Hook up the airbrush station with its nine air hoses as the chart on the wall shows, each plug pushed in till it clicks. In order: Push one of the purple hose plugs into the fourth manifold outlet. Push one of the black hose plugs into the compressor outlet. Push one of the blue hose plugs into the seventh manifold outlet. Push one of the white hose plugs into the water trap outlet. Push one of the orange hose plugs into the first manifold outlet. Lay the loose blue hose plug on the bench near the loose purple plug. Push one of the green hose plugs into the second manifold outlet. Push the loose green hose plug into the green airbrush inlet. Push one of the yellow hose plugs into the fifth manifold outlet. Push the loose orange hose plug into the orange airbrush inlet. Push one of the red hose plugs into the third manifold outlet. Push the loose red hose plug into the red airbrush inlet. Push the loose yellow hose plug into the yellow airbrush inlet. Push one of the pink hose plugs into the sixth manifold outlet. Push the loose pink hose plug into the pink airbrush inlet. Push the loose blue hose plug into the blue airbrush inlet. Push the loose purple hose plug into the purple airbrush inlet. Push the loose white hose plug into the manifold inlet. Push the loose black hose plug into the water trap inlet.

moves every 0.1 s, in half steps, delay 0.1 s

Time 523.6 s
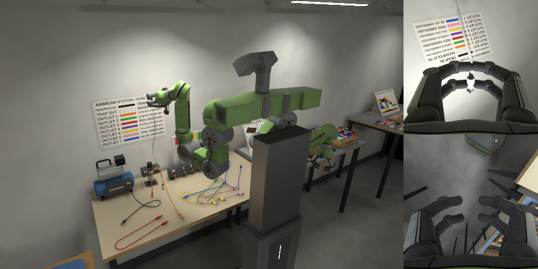C523 R679698567501600499420501559025t519479631i518521631m482521631r482479631e610660546 L430586565428540557430466437000t519506629i518496629m482489628r482511629e481639524

hold
hold
hold
hold
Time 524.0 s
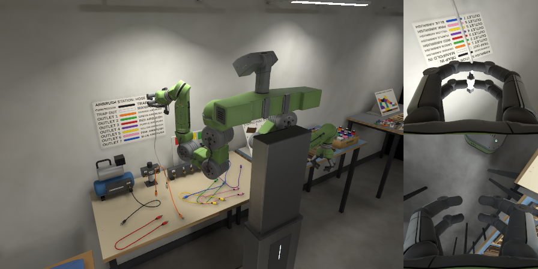C523 R679698567501600499420501559025t519479631i518521631m482521631r482479631e610660546 L430586565428540557430466437000t519506629i518496629m482489628r482511629e481639524

hold
hold
hold
hold
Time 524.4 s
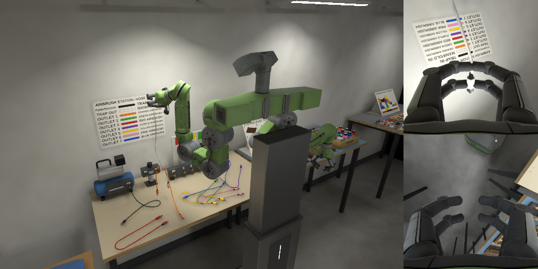C523 R679698567501600499420501559025t519479631i518521631m482521631r482479631e610660546 L430586565428540557430466437000t519506629i518496629m482489628r482511629e481639524

hold
hold
hold
hold
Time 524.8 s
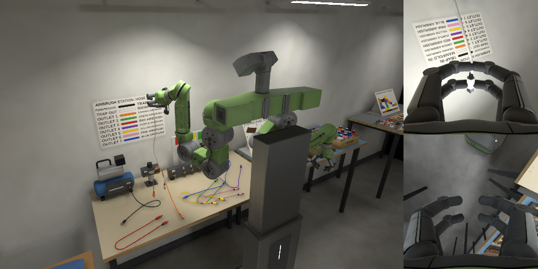C523 R679698567501600499420501559025t519479631i518521631m482521631r482479631e610660546 L430586565428540557430466437000t519506629i518496629m482489628r482511629e481639524

hold
hold
hold
hold
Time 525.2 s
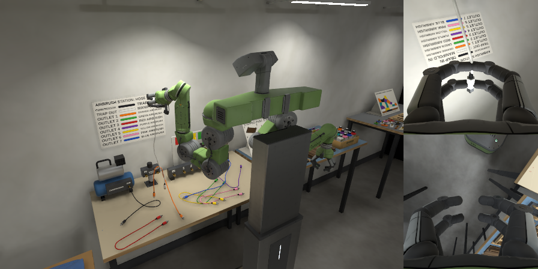C523 R679698567501600499420501559025t519479631i518521631m482521631r482479631e610660546 L430586565428540557430466437000t519506629i518496629m482489628r482511629e481639524

hold
hold
hold
hold
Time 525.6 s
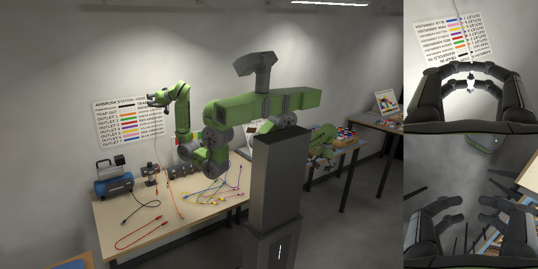C523 R679698567501600499420501559025t519479631i518521631m482521631r482479631e610660546 L430586565428540557430466437000t519506629i518496629m482489628r482511629e481639524

hold
hold
hold
hold
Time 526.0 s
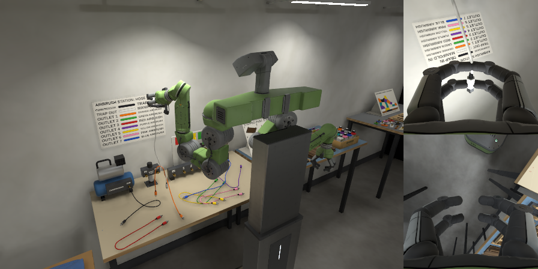C523 R679698567501600499420501559025t519479631i518521631m482521631r482479631e610660546 L430586565428540557430466437000t519506629i518496629m482489628r482511629e481639524

hold
hold
hold
hold
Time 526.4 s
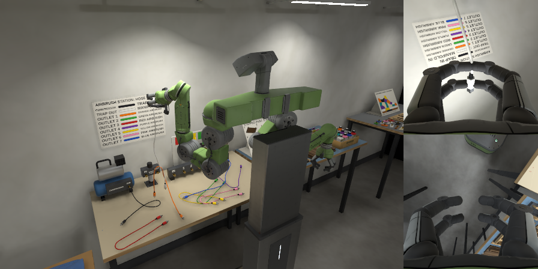C523 R679698567501600499420501559025t519479631i518521631m482521631r482479631e610660546 L430586565428540557430466437000t519506629i518496629m482489628r482511629e481639524

hold
hold
hold
hold
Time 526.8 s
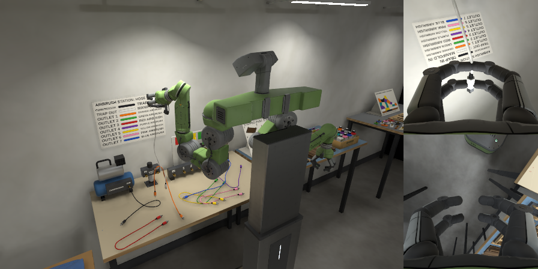C523 R679698567501600499420501559025t519479631i518521631m482521631r482479631e610660546 L430586565428540557430466437000t519506629i518496629m482489628r482511629e481639524

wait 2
L502500498
hold
L504498500 B500502500
L506498500
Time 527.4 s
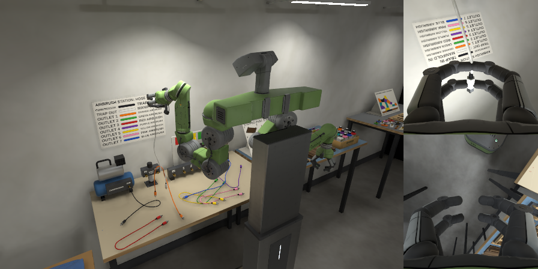C523 R679698567501600499420501559025t519479631i518521631m482521631r482479631e610660546 L430587565428540557430466437000t519506629i518496629m482489628r482511629e481639524

L506500500 B500503500
L506500500 B500504500
L508498500 B500505500
L508500502 B500506500
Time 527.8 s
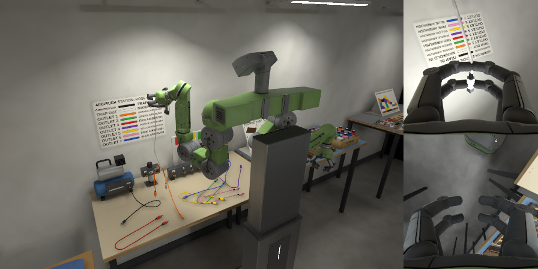C523 R677698567501600499420501559025t519479631i518521631m482521631r482479631e608660545 L431586565428540558430466437000t519506629i518496629m482489628r482511629e480639524

L510500504 B500506500
L512500504 B500507500
L514498504 B500508500
L514498504 B500508500
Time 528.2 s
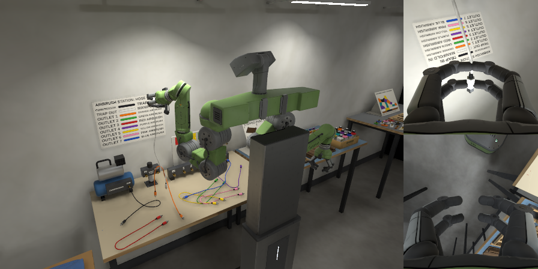C523 R675698566501600499420501559025t519479631i518521631m482521631r482479631e606660544 L430587565428540557430466437000t519506629i518496629m482489628r482511629e480639524

L514500506 B499509500
L518500506 B499510500
L520498506 B500510500
L518498506 B500510500
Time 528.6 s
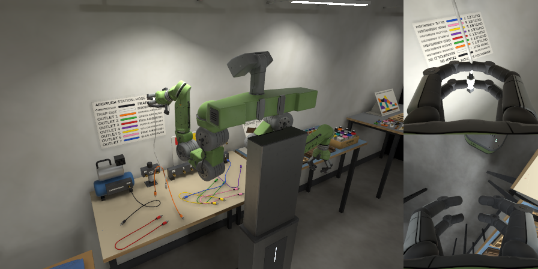C523 R672698564501600499420501559025t519479631i518521631m482521631r482479631e603660542 L431587565428540558430466437000t519506629i518496629m482489628r482511629e479639524

L520498510 B500512500
L522498512 B500513500
L522500510 B500513500
L522500510 B500513500
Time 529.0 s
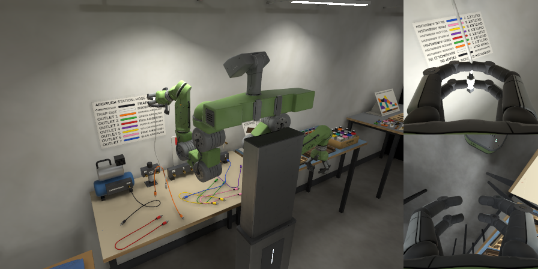C523 R668698561501600499420501559025t519479631i518521631m482521631r482479631e598660540 L431586565428539557431466437000t519506629i518496629m482489628r482511629e478639525

L522500510 B500513500
L524498510 B500514500
L528498513 B499515500
L526498513 B499515500
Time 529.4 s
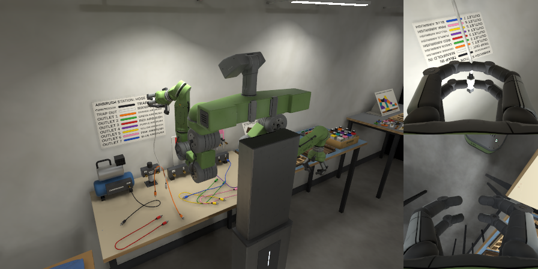C523 R662698558501600499420501559025t519479631i518521631m482521631r482479631e592660536 L431586565428540557430466437000t519506629i518496629m482489628r482511629e477639525

L526500511 B500515500
L528498511 B500516500
L528500515 B500516500
L528500515 B500516500
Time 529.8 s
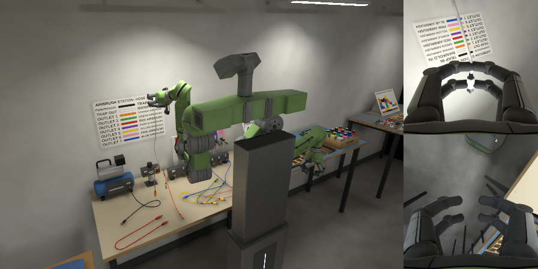C523 R657698555501600499420501559025t519479631i518521631m482521631r482479631e588660533 L431586565428539557431466437000t519506629i518496629m482489628r482511629e477639526

L528498515 B500517500
L530498515 B499517500
L528500513e525500527 B499517500
L530500513 B500517500
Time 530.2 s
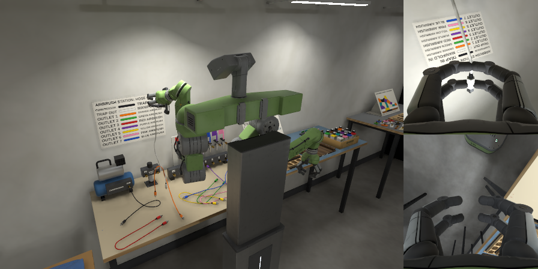C523 R650698551501600499420501559025t519479631i518521631m482521631r482479631e581660530 L431586565428540557430466437000t519506629i518496629m482489628r482511629e476639527

L530498515 B500518500
L530498517 B500518500
L530500515 B500518500
L530500515 B500517500
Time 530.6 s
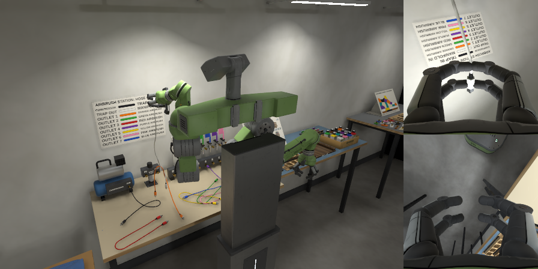C523 R644698547501600499420501559025t519479631i518521631m482521631r482479631e575660526 L431586565428540557431466437000t519506629i518496629m482489628r482511629e476639528

L530498515 B500517500
L530498515 B500517500
L530498513 B499518500
L530500513 B499518500
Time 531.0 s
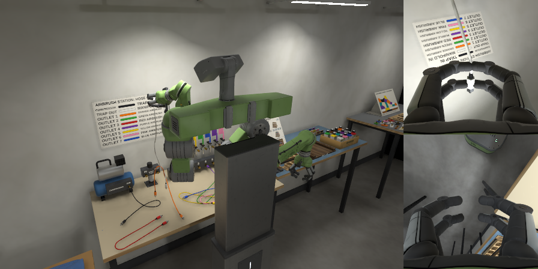C523 R637698544501600499420501559025t519479631i518521631m482521631r482479631e568660522 L431586565428540557430466437000t519506629i518496629m482489628r482511629e475639528

Re500498500 L528500513e530500517 B500517500
L528498513 B500517501
L528498515 B500517501
L528500515 B500516500
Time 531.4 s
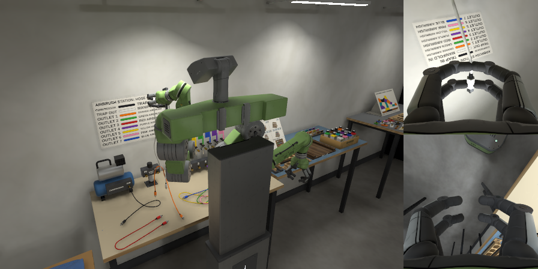C523 R631698540501600499419501559025t519479631i518521631m482521631r482479631e562660518 L431586565428540557431466437000t519506629i518496629m482489628r482511629e475639526

L528500513 B500516500
L528498513 B499516500
L526498511 B499516500
L524500510 B500515500
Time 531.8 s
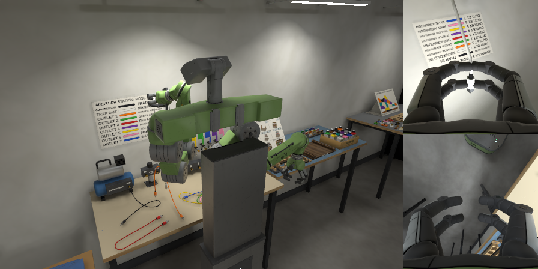C523 R625698537501600499419501559025t519479631i518521631m482521631r482479631e555660515 L431586565428540557431466437000t519506629i518496629m482489628r482511629e474639523

L524498510 B500515500
L522498510 B500514500
L522500510 B500514500
L522500510 B500513500
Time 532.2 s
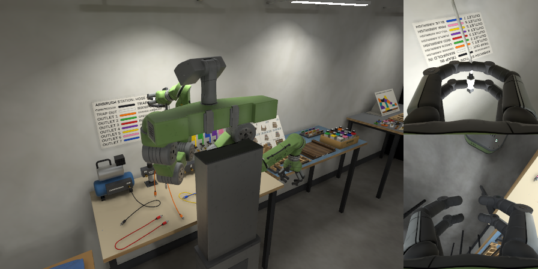C523 R619698533501600499419501559025t519479631i518521631m482521631r482479631e550660512 L431586565428540557431466437000t519506629i518496629m482489628r482511629e473639520

L522498508 B500513500
L522498508 B500512500
L518498506 B500512500
L518498506 B499511500
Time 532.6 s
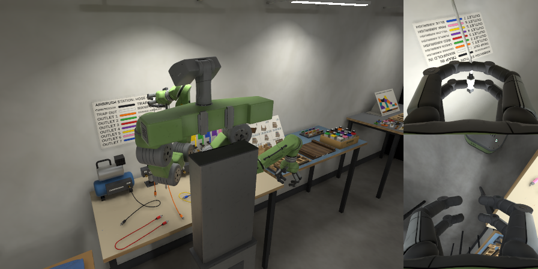C523 R614698530501600499419501559025t519479631i518521631m482521631r482479631e545660509 L431586565428540557431466437000t519506629i518496629m482489628r482511629e472638517

L516500506 B499511500
L516500506 B500510500
L516498504 B500509500
L514498506 B500508500
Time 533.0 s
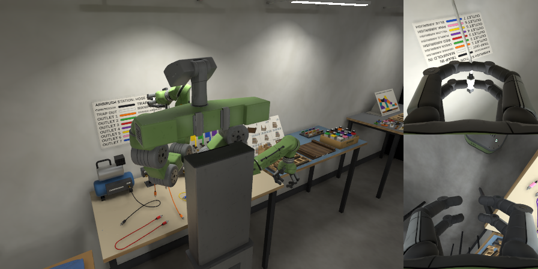C523 R610698528501600499419501559025t519479631i518521631m482521631r482479631e541660506 L431587565428540557431466437000t519506629i518496629m482489628r482511629e470638515

L512498506 B500508500
L510498504 B500507500
L510500502 B500506500
L510500500 B500506500
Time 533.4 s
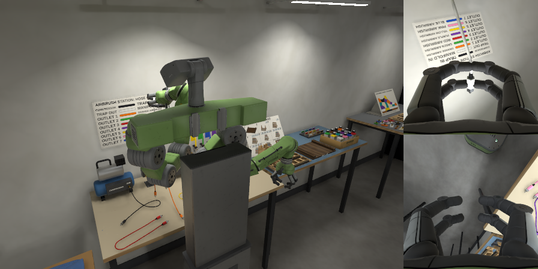C523 R607698526501600499419501559025t519479631i518521631m482521631r482479631e538660505 L431586565428540557431466437000t519506629i518496629m482489628r482511629e469637513

L508498500 B500505500
L504498500 B500504500
L504500500 B500504500
L504500500
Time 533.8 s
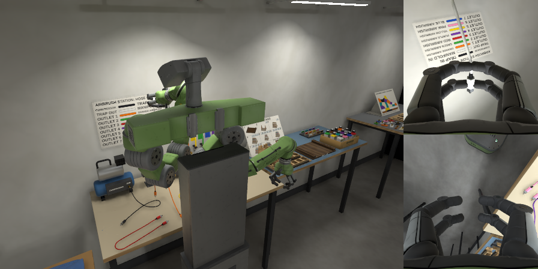C523 R605698525501600499419501559025t519479631i518521631m482521631r482479631e536660503 L431586565428540557431466437000t519506629i518496629m482489628r482511629e468637512

L502498496 B500502500
L502498496
hold
hold
